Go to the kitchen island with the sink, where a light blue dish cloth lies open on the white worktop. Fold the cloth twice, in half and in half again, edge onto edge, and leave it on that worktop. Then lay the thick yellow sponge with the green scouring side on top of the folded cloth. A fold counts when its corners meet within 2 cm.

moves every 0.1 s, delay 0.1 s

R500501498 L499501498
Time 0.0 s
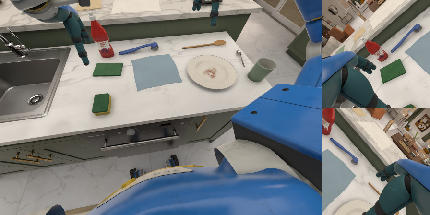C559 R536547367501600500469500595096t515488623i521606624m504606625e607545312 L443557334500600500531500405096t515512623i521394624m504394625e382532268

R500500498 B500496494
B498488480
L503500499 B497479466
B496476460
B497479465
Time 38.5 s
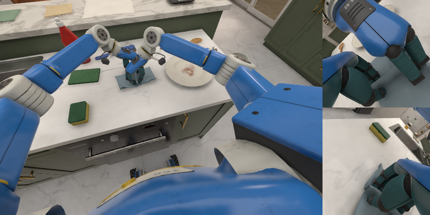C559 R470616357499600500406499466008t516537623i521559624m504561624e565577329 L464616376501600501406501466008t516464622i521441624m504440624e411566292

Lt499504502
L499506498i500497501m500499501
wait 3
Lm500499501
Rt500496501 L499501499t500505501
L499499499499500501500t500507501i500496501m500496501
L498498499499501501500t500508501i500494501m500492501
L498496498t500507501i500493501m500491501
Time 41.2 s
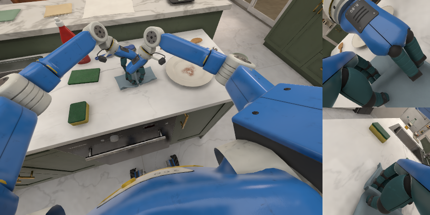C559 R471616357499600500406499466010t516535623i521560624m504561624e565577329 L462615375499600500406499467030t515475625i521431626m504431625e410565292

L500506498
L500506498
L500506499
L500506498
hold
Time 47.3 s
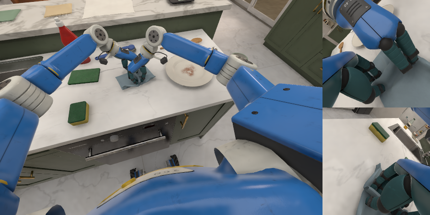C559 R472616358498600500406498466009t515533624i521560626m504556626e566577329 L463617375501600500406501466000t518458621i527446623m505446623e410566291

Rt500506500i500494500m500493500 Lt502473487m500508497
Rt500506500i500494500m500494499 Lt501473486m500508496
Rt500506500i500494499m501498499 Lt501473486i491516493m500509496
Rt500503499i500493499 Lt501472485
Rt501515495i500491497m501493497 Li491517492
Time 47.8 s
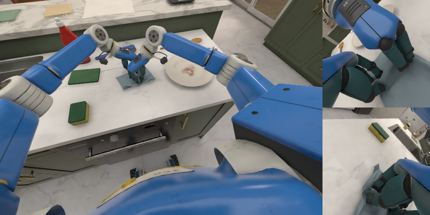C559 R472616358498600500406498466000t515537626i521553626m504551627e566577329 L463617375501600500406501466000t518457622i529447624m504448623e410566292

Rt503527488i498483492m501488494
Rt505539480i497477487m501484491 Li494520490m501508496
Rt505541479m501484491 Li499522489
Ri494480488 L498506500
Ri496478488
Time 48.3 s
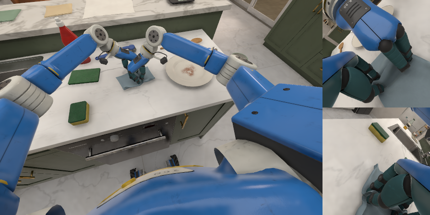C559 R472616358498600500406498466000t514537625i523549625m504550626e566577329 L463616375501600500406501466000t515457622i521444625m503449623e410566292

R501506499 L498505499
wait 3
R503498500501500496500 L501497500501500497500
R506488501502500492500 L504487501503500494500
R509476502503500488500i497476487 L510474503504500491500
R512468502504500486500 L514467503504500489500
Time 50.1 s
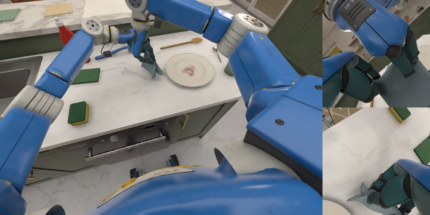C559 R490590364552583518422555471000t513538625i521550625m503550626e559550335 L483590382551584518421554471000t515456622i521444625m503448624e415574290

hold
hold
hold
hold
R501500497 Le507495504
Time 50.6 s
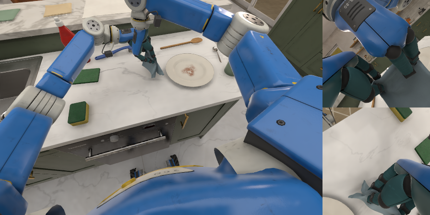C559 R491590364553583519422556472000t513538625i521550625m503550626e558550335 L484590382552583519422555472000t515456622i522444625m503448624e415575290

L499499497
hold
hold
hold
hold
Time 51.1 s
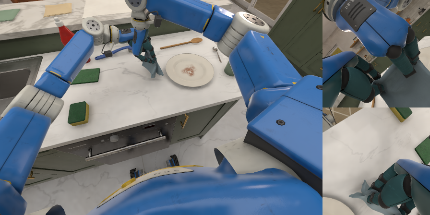C559 R491590364553583519422556472000t513538625i521550625m503550626e559550335 L484590382552583519422555472000t515456622i522444625m503448624e414574290

hold
hold
hold
hold
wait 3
R494507495501500498500 L495507495501500498500
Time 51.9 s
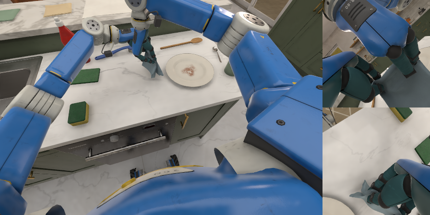C559 R491590364553583519422556472000t513538625i521550625m503550626e559550335 L484590382552583519422555472000t515456622i522444625m503448624e414574290

R487514493501500496500 L488514492502500496500
R480517491502500496500 L480517490503500495500
R475516489502500496500 L475515489502500495500
R472511488 L473511487501500497500
R472505487 L472505487
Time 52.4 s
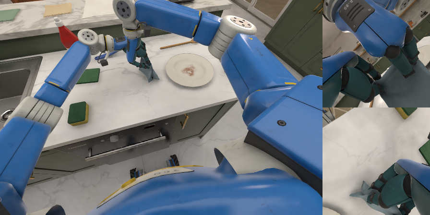C559 R483596361558579520426561473000t513538625i522550625m503550626e550552335 L477596379557579521425561473000t515456622i522444625m503448624e411581285

R472503487e468498497 L471503487e490499494
R472504487 L472503487e490498495
R472506488 L473506488e493500495
R473510488 L474510489e496502496
R475514489 L475514490e499503497
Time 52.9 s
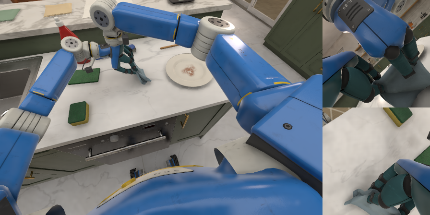C559 R468598355558579520426562473000t514538625i522550625m503550626e536552334 L462598373558579521426562474000t515456622i522444625m503448624e402584278

R478518490 L477518490e501504498
R480520490 L480520490e502504499
R481521490 L480521491e504504500
R480521491 L480520491e504503501
R480520491 L480519491500500500500e503501502
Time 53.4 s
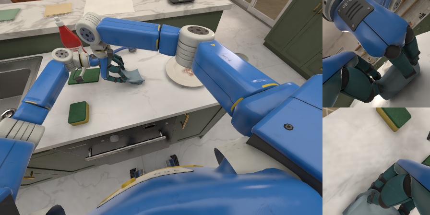C559 R455608351558579520426562473000t513538625i522550625m503550626e525556331 L449608369558579521426562474000t515456622i522444625m503448624e399588272

R485514492 L484513492
R490507493 L489508493
R496503495
hold
R503500499500500500500 L502499499
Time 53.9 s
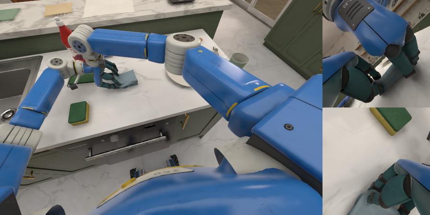C559 R448614348558579521426562473000t514538625i522550625m503550626e517558327 L442614366558578521426562473000t515456622i522444625m503448624e397589269

hold
hold
R501500498
Rt506538480i497477488m502485492 Lt504473486
Rt505526488i498487494m501495496 Lt502486494i498511496m501498500
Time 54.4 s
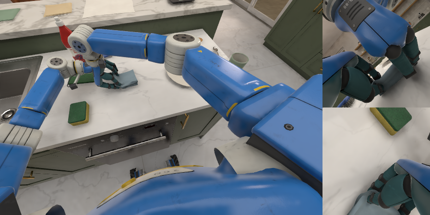C559 R447614348558579521426562473000t514538625i522550625m503550626e517558327 L441614366558579521426562474000t515456622i522444625m503448624e397589270

R502499498t502498498i500511500m500514500 L502499498t500517504i499484502m500476504
R502498498t502475500i500528500m500530499 L502498498t500542503i499466501m500463502
Rt502470500i500531500m501528500 L501498498t500548502i499466501m501462500
R501497498i500523499m501518499 L500497498t500534499i500475498m501477498
R499498498500500501500t500490499m501515499 L497501497499500501500t500531497
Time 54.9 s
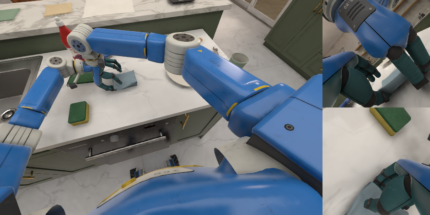C559 R447613348558579521426562473036t515520625i521572626m504571625e516558327 L442612367559578522426562474050t516479626i521415627m503414627e397589270

R494497498i500509500m500511499 L492501497498500502500t500529496
R491494497499500502500 L489499496t500528495
R488490494498500504500i500503500m500502500 L487495494498499505500t499526494
R487486493498500507500i500498500m500497500 L485491492497499508500t499522494
R488484493497500510500m500496501 L486486492496500510500
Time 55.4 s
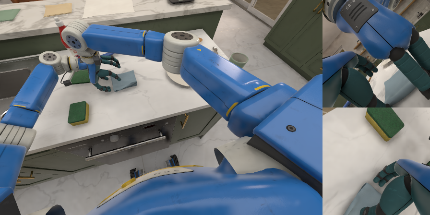C559 R443609347555581519424559472061t515510624i521586625m504587624e514556326 L438608365555581520424558472087t515506624i521404625m504404625e393586269

R490483494496500512500 L489483493496500511500t500493502
R494486496496500512500i500499500 L493484495496500511500t500485504
R497489496496500510500m500499500 L496488496497500510500t500486504
R500494498498500506500 L499494498498500506500t500492502
hold
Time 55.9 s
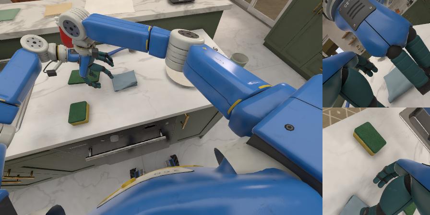C559 R437602344538591514414541469058t515510624i521584625m504584625e519556328 L431602362538591514414541469087t515506623i521404625m504404625e388577268

hold
L501500498
R503500499500500501500 L501499497500500501500
R512495503499501503500 L496496492499501503500
R524490509498502506500 L489493486498501505500
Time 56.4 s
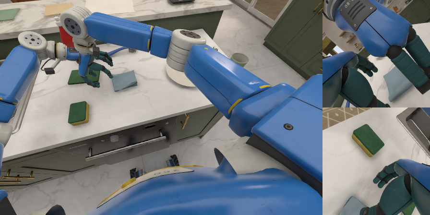C559 R437601344537592514413539469058t515510624i521584625m504583625e520557329 L431601362536592513413539468084t515503624i521404625m504404625e388576268

R536486515497503509500 L482490480497501508500e491484496
R543483519496504510500 L478487476497502511500
R547484522496505510500 L476486472497502511500
R547488524496505510500e545506504 L478488468496502511500
R544493525497507510500 L482492464496502510500
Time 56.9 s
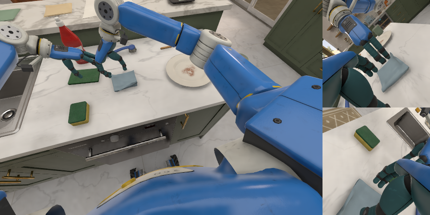C559 R454594353522597507407523473058t515510624i521584625m504583625e542560334 L420596352522597508408524470084t515503624i521404625m504404625e380568261

R541497526499511511500 L488494462497502508500
R541501527499512510500 L495497460498503506500
R543503530499511509500 L500499458498503506500e490493479
R543504530499511509500 L502502457498503506500e491493478
R544504531499511509500 L502504457498503505500e492493477
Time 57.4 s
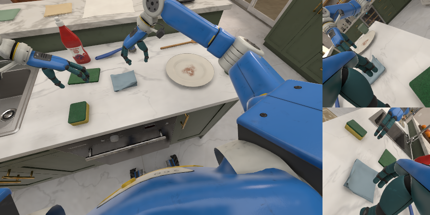C559 R476593368504600502401504490058t515510624i521584625m504583625e567565332 L413593331507600503404508473084t515503624i521404625m504404625e371562246

R543504530500511509500 L503508460498503504500
R542504529500511508500 L502513463498503503500
R536503525500509507500 L502517474499502502500
R526502518500506505500 L501518488
R514502509500504503500 L500513496
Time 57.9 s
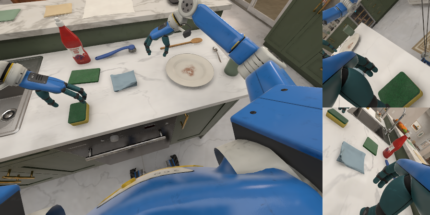C559 R497594384488599501401488509058t515510624i521584625m504583625e583569326 L414598312500600500403500477084t515503624i521404625m504404625e366559230

R504502502 L500506499
R500501499500500500500
hold
hold
hold
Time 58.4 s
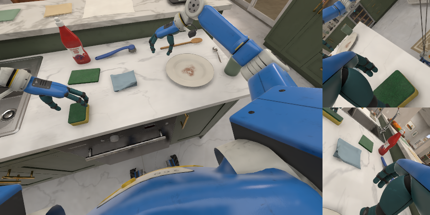C559 R500595386486599501402486512058t515510624i521584625m504583625e585570324 L414602311500600500403500478084t515503624i521404625m504404625e367560229

hold
hold
hold
L501500499
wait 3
L500508498500498500500
L499515498
L499522497500498500500
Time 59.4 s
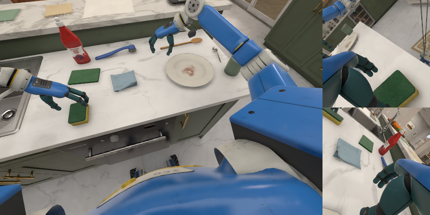C559 R500595386486599501402486512058t515510624i521584625m504583625e585570325 L414603312500600500403500476084t515503624i521404625m504404625e367561229

L500526498
L500523498
L500516498
L500508499
hold
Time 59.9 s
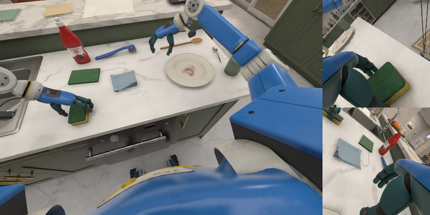C559 R500595386486599501402486512058t515510624i521584625m504583625e585570324 L413614311500600500403500475084t515503624i521404625m504404625e367565228

hold
L501500498
Lt500494500i500506500m500506500
Lt500488500i500513500m500512500
Lt500488500i500512500m500512500
Lt500489500i500512500m500512500
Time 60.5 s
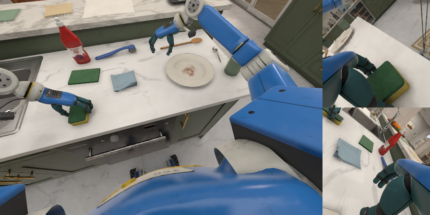C559 R500595386486599501402486512058t515510624i521584625m504583625e585570325 L413614311500600500403500475067t515495624i521413625m504412625e367565228

Lt500490500i500505500m500505500
Lt500491500i500505500m500505500
Lt500497500i500505500m500505500
Lt500502500
Lt500498500i500502500m500501500
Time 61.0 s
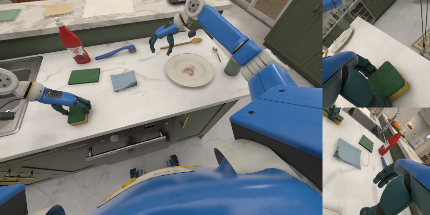C559 R500595386486599501402486512058t515510624i521584625m504583625e585570325 L413614311500600500403500475054t515489625i521421626m504420626e367565228

Lt500491499i500503499m500501499
hold
Lm500502499
Lt500493500i500504500m500504500
hold
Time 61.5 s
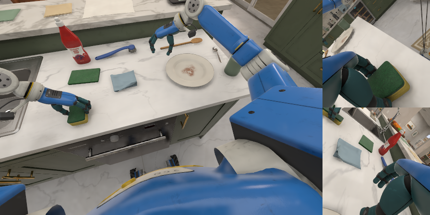C559 R500595386486599501402486512058t515510624i521584625m504583625e585570325 L413614311500600500403500475050t515486624i521422625m504420625e367565228

hold
L500489499t500493500i500504500
L501478500t500493499m500504499e500493511
L506469505i500504499e500490516
L511467512t500493499i500505499
L518475522500499500500
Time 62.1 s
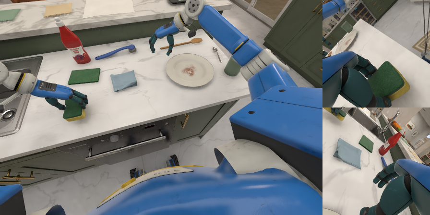C559 R500595386486599501402486512058t515510624i521584625m504583625e585570325 L415604313500600500403500475047t515484624i521424625m504422625e367561230

L524487530500498499500
L527496534500497500500
L527499534
L528499534501498500500
L527499533m500504500
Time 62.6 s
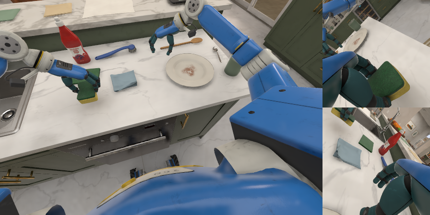C559 R500595386486599501402486512058t515510624i521584625m504583625e585570324 L427599330500600499404500472046t515484624i521424625m504422625e372563248

L527499533501498500500
L527499534501498500500
L527499534501498500500
L527500534501498500500
L527504533501498500500e531498536
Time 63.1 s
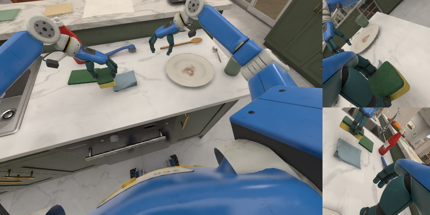C559 R500595386486599501402486512058t515510624i521584625m504583625e585570324 L442598349500600499405500468045t515484624i521425625m504423626e383565268

L525510530501498500500
L518522521
L510532512501499500500
L503530504
L500519499
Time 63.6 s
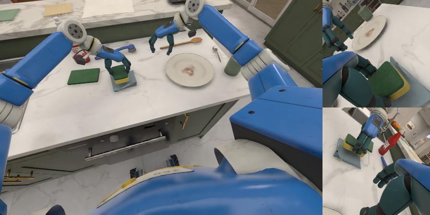C559 R500594386486599501402486512058t515510624i521584625m504583625e584570324 L451608362500600500406500466045t515484624i521425625m504423626e394567280

L499509497
L500502498
hold
hold
hold
hold
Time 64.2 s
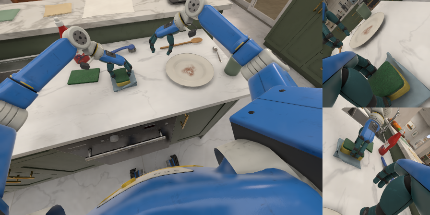C559 R500594386486599501402486512058t515510624i521584625m504583625e585570324 L451612362500600500406500466045t515484624i521425625m504423626e395570279

L499499497
hold
L499500498
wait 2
L500501498
L500502498t500499501i500498501m500498500
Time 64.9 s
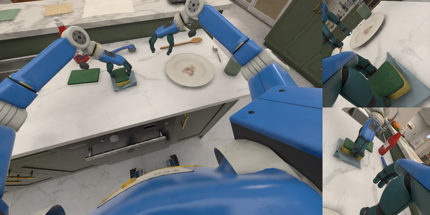C559 R500594386486599501402486512058t515510624i521584625m504583625e585570324 L451611362500600500406500466045t515484624i521425625m504423626e395570279

Lt500510501i500488501m500488500
Lt500516500i500481500m500483499
L500499498t500515499i500484499m500485499
L500497498
L499494498t500504500i500497500m500497500
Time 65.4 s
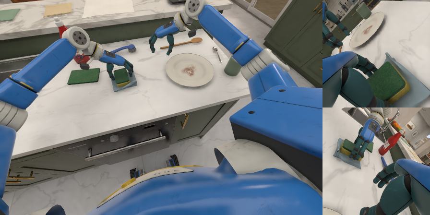C559 R500594386486599501402486512058t515510624i521584625m504583625e585570324 L451612362500600500406500466077t515499625i521407626m504407625e395570279

L499491498
L500482498
L499472497
L493461494e499480505
L484457489e493477500
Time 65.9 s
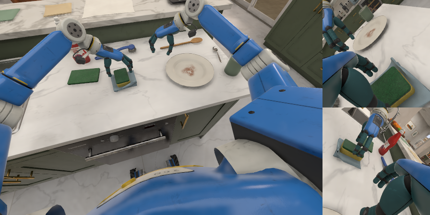C559 R500594386486599501402486512058t515510624i521584625m504583625e585570324 L451604361500600500406500466084t515503625i521404625m504404625e394566280

L472462483
L463471477
L457480474
L456484474
L464488478
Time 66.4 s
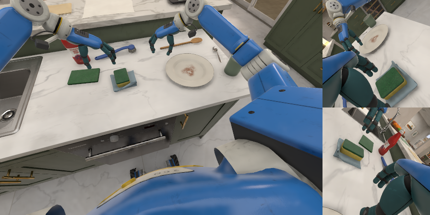C559 R500595386486599501402486512058t515510624i521584625m504583625e585570324 L435586353500600501406500466084t515503625i521404625m504404625e384558271

L475491484
L487496491
hold
hold
hold
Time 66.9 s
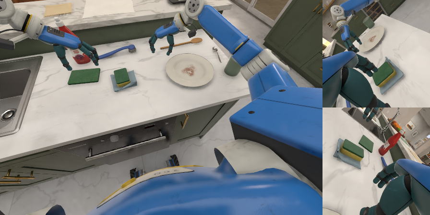C559 R500595386486599501402486512058t515510624i521584625m504583625e585570324 L424582346500600500406500466084t515503625i521404626m504404625e378557264

hold
hold
hold
L501501499
hold
hold
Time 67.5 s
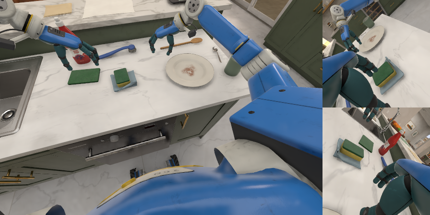C559 R500595386486599501402486512058t515510624i521584625m504583625e585570324 L424582346500600500406500466084t515503625i521404626m504404625e379557264

hold
R496501492500504499500
R491502484499509498500
R487502478499513498500
R485502474499516498500
R483504473499517497500
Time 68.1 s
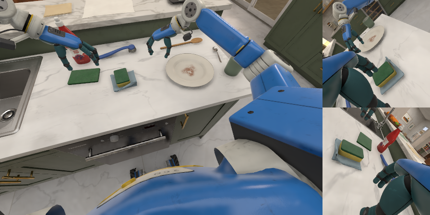C559 R497595381489599502404488524058t515510624i521584625m504583625e587570323 L424582346500600500406500466084t515503625i521404626m504404625e379557264

R483504473498517497500e495496504
R483503473498516497500e492497505
R483503473498516497500
R484503475498517497500
R486504478498517497500
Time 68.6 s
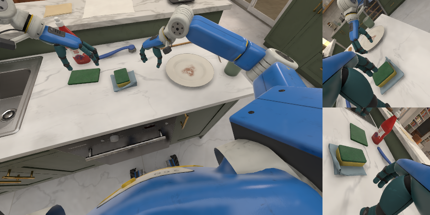C559 R488597367495600502415495552058t515510624i521584625m504583625e588569323 L424582347500600500406500466084t515503625i521404626m504404625e379557264

R488503481499517497500
R488504483499517497500
R484506481498517498500
R480509478497517498500
R477513477497516498500
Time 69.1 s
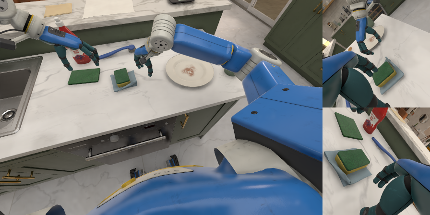C559 R481599357500600499436501577058t515510624i521584625m504583625e578571327 L424582347500600500406500466084t515503625i521404626m504404625e379557264

R477514479497516498500
R482512485498514498500
R488510490498511499500
R495511492499506499500
R501512492
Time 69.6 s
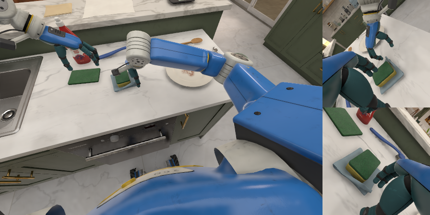C559 R471606349503600494459507591058t515510624i521583625m504583625e562575330 L424582347500600500406500466084t515503625i521404626m504404625e379557264

R504512492
R504512493
R503512494
R503511495
R502509496
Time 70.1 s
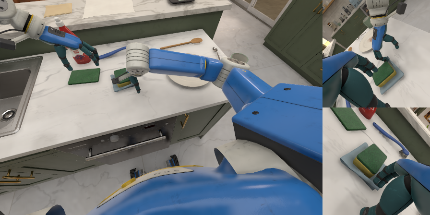C559 R471612345503600494460507591058t515510624i521584625m504583625e562579328 L424582347500600500406500466084t515503625i521404626m504404625e379557264

R502508497
R501506498
hold
hold
Ri500499500
